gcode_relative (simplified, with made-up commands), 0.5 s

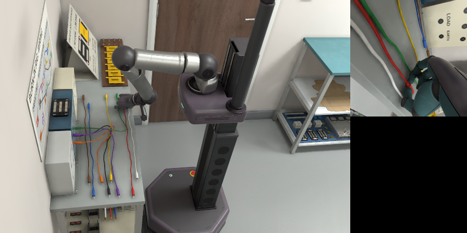R 389 -217 0, 1 -61 -79, 100 0 1, 0, tips 18 35 106, 19 58 107, 7 43 65, -10 41 57, -22 41 52. Base. Camera 494 1208 1295, -20 -70 -68, -98 17 11

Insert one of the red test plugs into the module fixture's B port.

G91 G1 X12.7 Y19.9 Z62.7 A1.9 B-2.0 C14.8 S0.4
M100 (thumb) -1.3 -4.9 2.9
M100 (index) -1.8 3.9 3.1
M100 (middle) 0.0 1.0 -1.5
M100 (ring) -0.6 2.5 -1.1
M100 (little) -0.6 0.7 -1.6
